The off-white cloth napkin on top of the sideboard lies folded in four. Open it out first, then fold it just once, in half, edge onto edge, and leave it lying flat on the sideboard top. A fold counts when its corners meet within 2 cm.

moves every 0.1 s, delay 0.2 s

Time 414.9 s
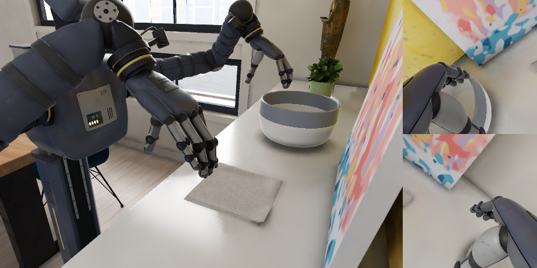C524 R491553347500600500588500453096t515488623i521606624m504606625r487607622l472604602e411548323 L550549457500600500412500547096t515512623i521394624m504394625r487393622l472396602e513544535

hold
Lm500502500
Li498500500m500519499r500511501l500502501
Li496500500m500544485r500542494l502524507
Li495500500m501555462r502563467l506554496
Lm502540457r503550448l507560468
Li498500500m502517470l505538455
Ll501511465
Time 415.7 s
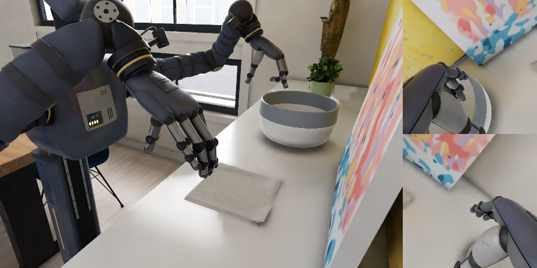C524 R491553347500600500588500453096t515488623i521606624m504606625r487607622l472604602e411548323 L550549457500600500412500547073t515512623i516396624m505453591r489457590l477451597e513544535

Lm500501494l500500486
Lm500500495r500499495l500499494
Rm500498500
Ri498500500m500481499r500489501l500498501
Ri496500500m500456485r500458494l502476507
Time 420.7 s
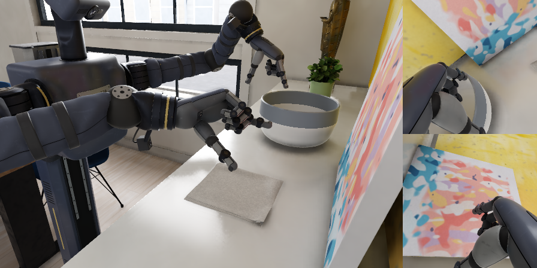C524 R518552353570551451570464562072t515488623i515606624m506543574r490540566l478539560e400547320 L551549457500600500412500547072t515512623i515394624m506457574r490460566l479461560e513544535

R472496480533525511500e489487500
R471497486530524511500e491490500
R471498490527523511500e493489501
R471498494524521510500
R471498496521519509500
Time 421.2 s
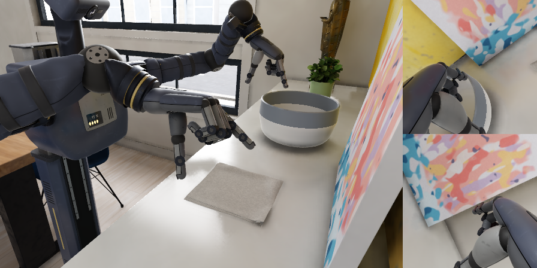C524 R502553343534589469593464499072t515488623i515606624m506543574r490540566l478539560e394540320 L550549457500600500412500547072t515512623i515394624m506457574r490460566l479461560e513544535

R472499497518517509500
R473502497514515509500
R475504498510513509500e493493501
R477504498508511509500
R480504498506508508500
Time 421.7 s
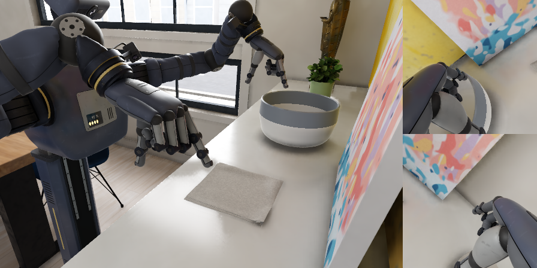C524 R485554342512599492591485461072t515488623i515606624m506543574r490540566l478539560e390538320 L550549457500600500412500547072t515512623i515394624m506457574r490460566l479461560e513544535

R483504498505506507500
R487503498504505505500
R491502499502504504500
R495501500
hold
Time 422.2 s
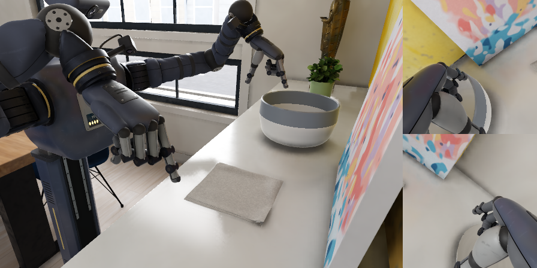C524 R476556342501600500586499450072t515488623i515606624m506543574r490540566l478539560e387537320 L550549457500600500412500547072t515512623i515394624m506457574r490460566l479461560e513544535

hold
hold
R500501500t500505501i500495501 L490501487t500495501i500505501
Rt500512501i500489501 L479504474t500488501i500511501
R500503499t500513501i500488501 L473507464500501500500t500487501i500512501
R500504499t500513500i500486500 L470509460t500487500i500514500
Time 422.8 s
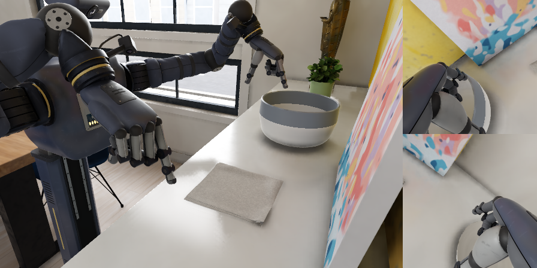C524 R476556342500600500586500450067t515491624i515602625m506543574r490540566l478539560e387537320 L547550454500600500412500547067t515509624i515398625m506457574r490460566l479461560e514544532

R500504500t500512500i500487500 L469511459t500488500i500513500
R500504500t500513500i500487500 L469513459t500487500i500513500e508496467
R500505500t500513500i500487500 L469515459500501500500t500487500i500513500e507497465
R500506500t500511500i500488500 L469515459t500489500i500512500e506499463
R500507500t500509500i500488500 L469518460t500491500i500512500e504500461
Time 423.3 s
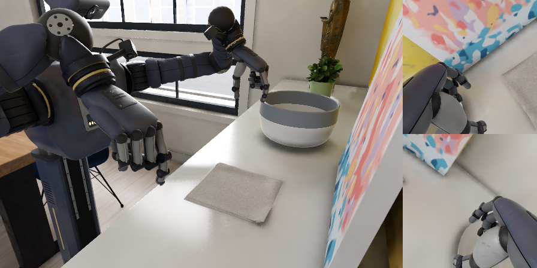C524 R476558342500600500586500450035t515512624i515580625m506543574r490540566l478539560e387538320 L531556432500600500412500548035t515488624i515420625m506457574r490460566l479461560e519543514

R500507500t500508500i500490500 L469519461500501500500t500492500i500510500e502502460
R500507500t500509500i500496500 L470521461t500491500i500504500e500502460
R500508500501500500500t500499500 L471523462t500499500i500502500
R500509500t500506498i500491498m500500499r500500499l500501499 L472526463t500491498i501511497m500500498r500500498l500499498
R500510500t500503500i500498500m500501500r500500499l500501500 L473529464t500498500i500502500m500499500r499500500l500499500
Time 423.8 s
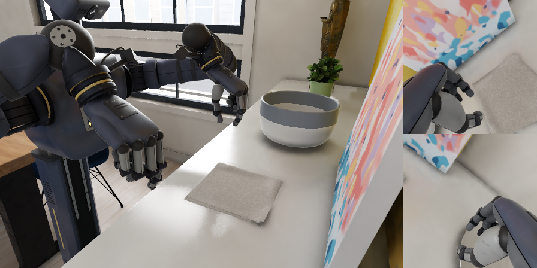C524 R476562342500600500586500449013t515526625i516566625m506543574r490540566l478539560e386540320 L514566410500600500413500549013t515474625i516434625m506457574r490460566l479461560e520543492

R500511501t501508499i501495499m500500499l500500499 L475532467500501500500t501489497i501509497m500500499r500500499l500500499
R500512501t501516496i502487496m500500497r500500497l501500498 L477536471t500501501i499495502m500500501r500500501l501500501
R500513500t500501500i499500500m500500501r500500501l501500500 L482538477t500496499i500503499r500500499l501500500
R499513500t499495502i498506502 L487538483t499505501i499495501r500500501l500500501e496518485
R500511501m500500502r500500502 L491532489t499503501i499497501e498514491
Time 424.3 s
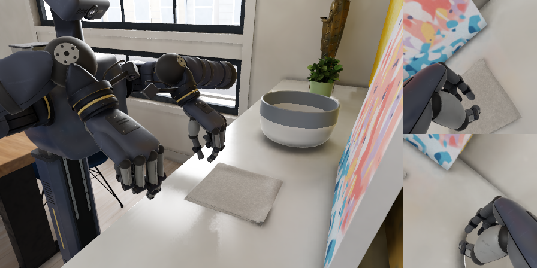C524 R476569342500600501586500449000t516538622i517554623m506544572r490540564l479539558e385542320 L500586390500600501413500550005t515468624i516439625m506457574r490460566l479461559e517552473

R500509501e497500500 L495525494
R500505500t500499500i500502500 L498513498
hold
hold
L500500500
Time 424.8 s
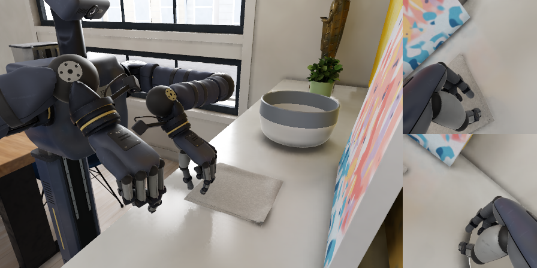C524 R476573342500600501586500449009t515530625i515563625m506544574r490540566l479539559e384543319 L498597387500600500414500550010t515471625i515436626m506456574r490460566l478461560e516556470

L500501500
L501504504500501500500
L501507507500502500500
L501510505
L501510502
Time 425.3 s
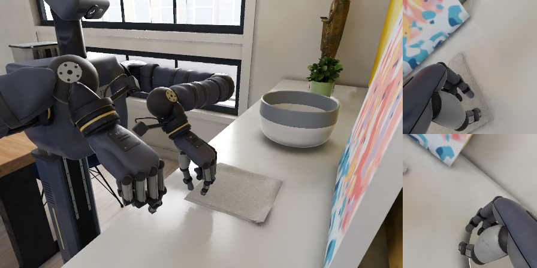C524 R476573342500600501586500449009t515530625i515564625m506544574r490540566l479539559e384543319 L498599389500600500414500552010t515471625i515436626m506456574r490460566l478461560e516558472

L500509500
R500500500 L500507500
hold
hold
hold
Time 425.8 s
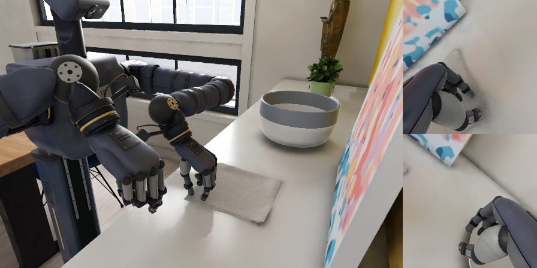C524 R476573342500600501586500449009t515530625i515564625m506544574r490540566l479539559e384543319 L498603389500600500414500552010t515471625i515436626m506456574r490460566l478461560e516560473

L500500500
hold
hold
L500501500
hold
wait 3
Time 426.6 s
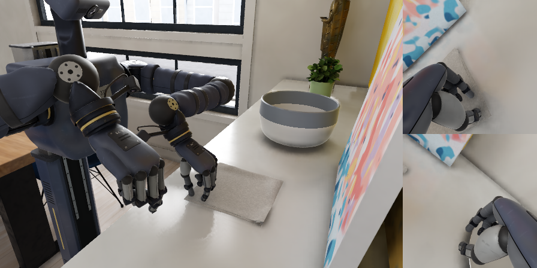C524 R476573342500600501586500449009t515530625i515564625m506544574r490540566l479539559e384543319 L498603389500600500414500552010t515471625i515436626m506456574r490460566l478461560e516560473

L500501501
hold
L500501500
Lt500499500
hold
Lt501494500i501505500
Li501506500
Lt500494500i501506500
Lt500496499i501505499r500500499l501500499
Lt500493498i501508498m500500497r500500497l501500497
hold
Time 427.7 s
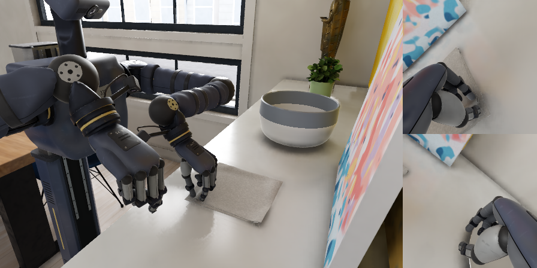C524 R476573342500600501586500449009t515530625i515564625m506544574r490540566l479539559e384543319 L498603389500600500414500552001t515465625i516441626m506456574r490460566l478461560e516560473

Lm500500497r500500497l500500497
Lm500500497r500500497l500500498
Li500502499m500500497l500499498
Lr500499498
L500498500i501503499m500500498l500499499
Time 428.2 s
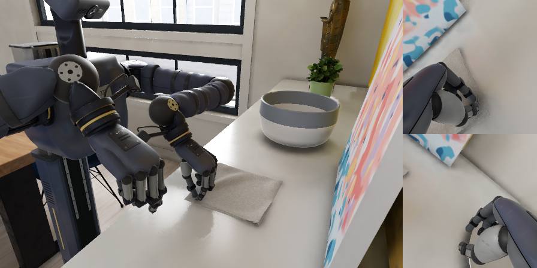C524 R476573342500600501586500449009t515530625i515564625m506544574r490540566l479539559e384543319 L498604389500600500414500552000t515461624i516446625m506456569r490460561l479460555e516560473

L499497501t501497499r500499498
Ll500500499
L500499500m500500499
hold
L500499500
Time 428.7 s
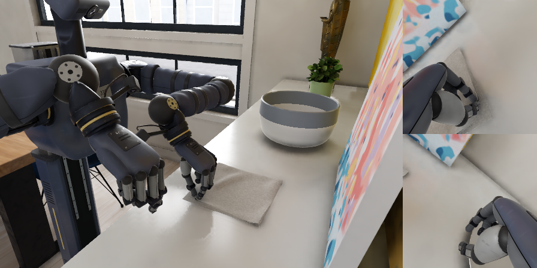C524 R476573342500600501586500449009t515530625i515564625m506544574r490540566l479539559e384543319 L498603389500600500414500552000t515461623i517446625m506456567r490459559l478460554e516560473

L501496500
L503492501
L505486502
L505483502
L504488502
hold
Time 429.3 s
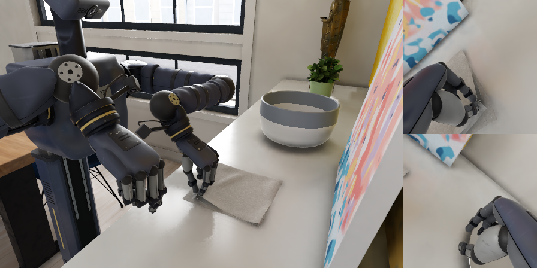C524 R476573342500600501586500449009t515530625i515564625m506544574r490540566l479539559e384543319 L499598389500600500414500552000t515461623i517446625m506456567r490459559l478460554e517557473

L500500500
hold
hold
L497507499
L495514499
L495516499
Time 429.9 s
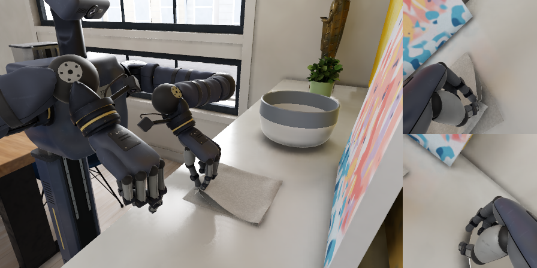C524 R476573342500600501586500449009t515530625i515564625m506544574r490540566l479539559e384543319 L500597390500600500414500552000t515461623i517446625m506456567r490459559l478460554e517558473

L496513499
L497508499
hold
hold
hold
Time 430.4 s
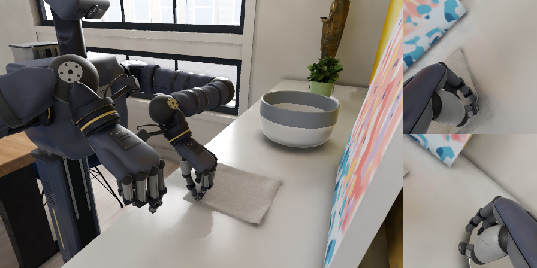C524 R476573342500600501586500449009t515530625i515564625m506544574r490540566l479539559e384543319 L498603389500600500414500552000t515461623i517446625m506456567r490459559l478460554e516561472

Li500502499
Lt500501500i499499500m500500502r500500502l501500502
Lt500505501i499495501m500500505l501501504
Lt500506501i499493501m500500504r500501506l500501503
Ll500500503
Lm500500502r500501503l500500502
Lm500500502r500500502
Lm500500502
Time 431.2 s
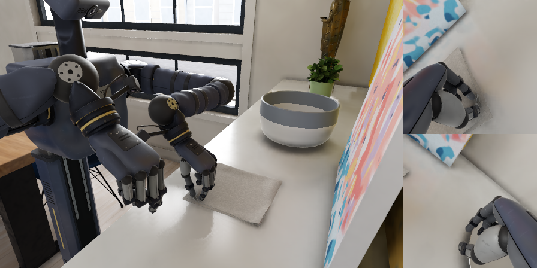C524 R476573342500600501586500449009t515530625i515564625m506544574r490540566l479539559e384543319 L498603389500600500414500552004t515467624i516440626m507456571r490460565l479460558e516561472

Lm500500502l500500501
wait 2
Lt500495500i501506500
hold
Lt500495500i501507500
Lt500496500i500506499
Lt500496500i501506499
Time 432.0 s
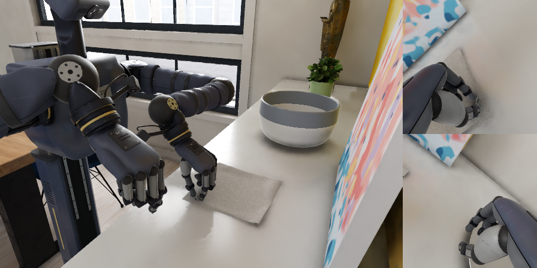C524 R476573342500600501586500449009t515530625i515564625m506544574r490540566l479539559e384543319 L498603389500600500414500552000t515463624i517445626m507456574r490460566l478461560e516561472

Lt500495500i501506499
Lt500494500
Lt500492499i500506498
Lt500493498r500500499
Lt501489496i501508497m500500497r500500497l501500498
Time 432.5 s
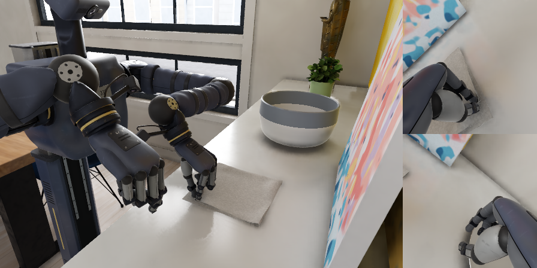C524 R476573342500600501586500449009t515530625i515564625m506544574r490540566l479539559e384543319 L498603389500600500414500552000t515462626i517449626m507456574r490460566l478461560e516561472

hold
Li501508497m500500497r500500497l501500497
L501498501t501487497m500500497r500500497
L502494501m500500497l500500498
L504489501m500500497r500500497l500500498
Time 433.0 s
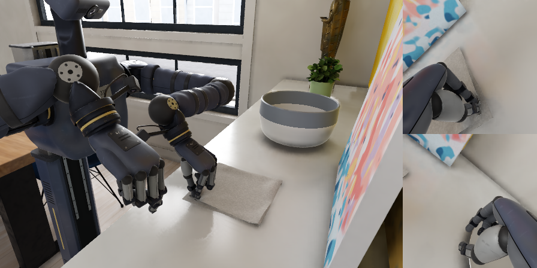C524 R476573342500600501586500449009t515530625i515564625m506544574r490540566l479539559e384543319 L498603389500600500414500552000t515463626i517450625m507456570r491460562l479461557e516561473

L505484502i501505498m500500497r499499498e503488505
L505485502l500499498
L502491501r500499499
Lr500499499
Lt502495498i499496501m500500501r500499500l500500501
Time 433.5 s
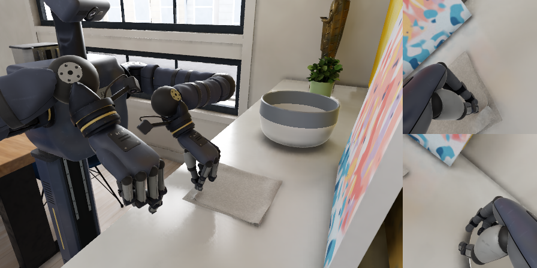C524 R476573342500600500586500450009t515530625i515564625m506544574r490540566l479539559e384544319 L500597390500600500414500552000t513462626i518453624m507456566r490459560l479460554e517557474

L500501500m500500504r500500503l500501503
Lm500500505r500501505l500501504
Lm500500505r500501505l501501504
hold
Lm500500502r500500502
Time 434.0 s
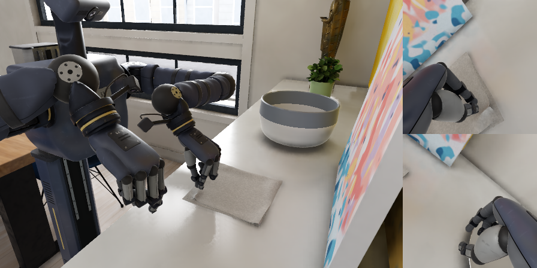C524 R476573342500600501586500449009t515530625i515564625m506544574r490540566l479539559e384544319 L500597390500600500414500552000t513462625i517452625m507456571r490460564l478461558e517557474

Lt502495499m500500502l500500501
Li500497501
hold
hold
Li500499500
Lt501495498i500501499
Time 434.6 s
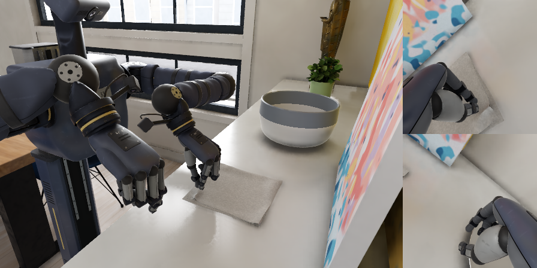C524 R476573342500600501586500449009t515530625i515564625m506544574r490540566l479539559e384544319 L500597390500600500414500552000t513461625i517450625m507456574r490460566l479461559e517557474

Lt502496499i500499500m500500499
Lt501496499
Lm499500500
Lt501496499m500500501
Li499497501
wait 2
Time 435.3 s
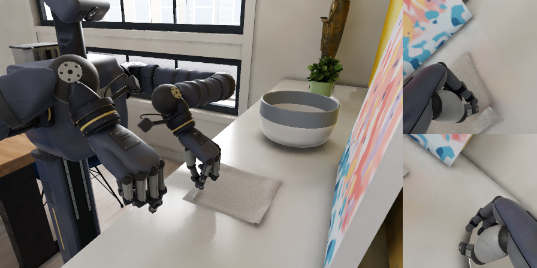C524 R476573342500600501586500449009t515530625i515564625m506544574r490540566l479539559e384544319 L500597390500600500414500552000t513462625i517451625m506456574r490460566l479461559e517557474

Lt502493498i501503499m500500499r500500499l500500499
Lt502492498i502506498m500500497r500500498l500500498
Li501505498r500500497l501500497
Lt501494498m500500497
Lt501497498i500502499
Lt501504499i499495500m500500501r500500501l500500501
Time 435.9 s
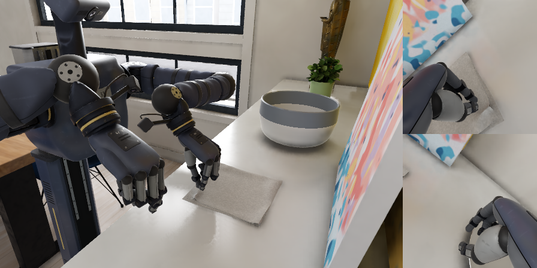C524 R476573342500600501586500449009t515530625i515564625m506544574r490540566l479539559e384544319 L500597390500600500414500552000t514459625i518448626m507456572r490460563l479461557e517557474

Lt501511500i498488501m500500503r500500502l500500502
Lt501513500i498487500m500500504
Lt500509500r500500502l500500502
Lt500504500
hold
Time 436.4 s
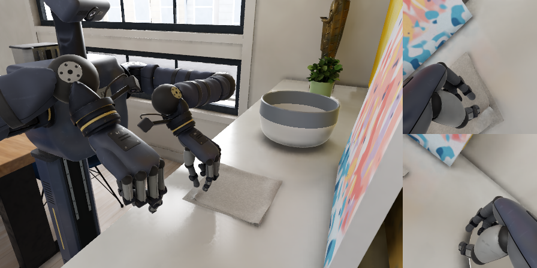C524 R476573342500600501586500449009t515530625i515564625m506544574r490540566l479539559e384544319 L500597390500600500414500552010t515471624i516436625m507456574r490460565l479461559e517557474

hold
hold
Lt500499500
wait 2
L501503498
L501509495
L501512495
L501512497
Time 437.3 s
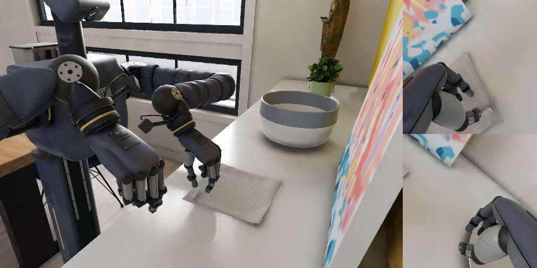C524 R476573342500600500586500449009t515530625i515564625m506544574r490540566l479539559e384544319 L500598389500600500414500552011t515471624i515435625m507456575r490460566l479461560e517558473

L500511499
L500509500
L500505501
hold
L500500500i499500500
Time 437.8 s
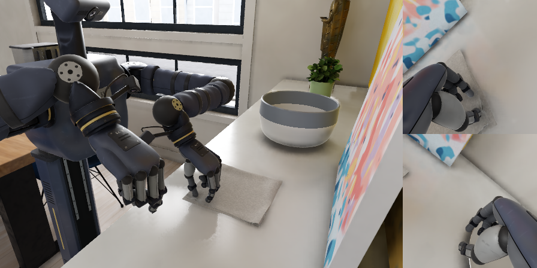C524 R476573342500600501586500449009t515530625i515564625m506544574r490540566l479539559e384544319 L501604388500600500414500552010t515471624i515435625m507456575r490460566l479461560e516561473

Li499501500
hold
Lt500496500i500505500
hold
Lt500496500i501506500
Lt500496500i501505500
Lt500496500
Lt500498499i500504499m500500499
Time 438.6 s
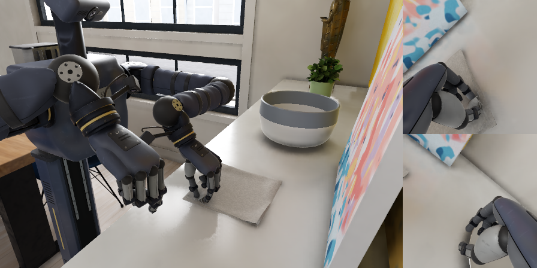C524 R476573342500600501586500449009t515530625i515564625m506544574r490540566l479539559e384544319 L501603388500600500414500552002t515466624i516442626m507456575r490460566l479461560e516561473

Lt501495499i501507498m500500497r500500498l500500498
Lt501495499i501507498r500500497
Lm500500497l501500497
Lt500497499m500500497r500500497
Lm500500497r500500497l501499498
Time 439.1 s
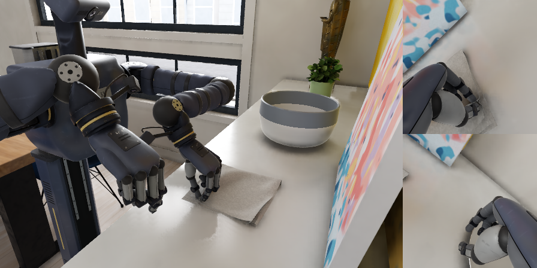C524 R476573342500600501586500449009t515530625i515564625m506544574r490540566l479539559e384544319 L501604388500600500414500552000t516462624i517447624m507456572r490460563l479461557e516561473

Lm500500497l500499498
Lt500498500i500502500r499499499
Lt500497499i500503499r499499499
L500498500m500500499
Lt500496499i501504499r500499499l500500499
Lm500500499
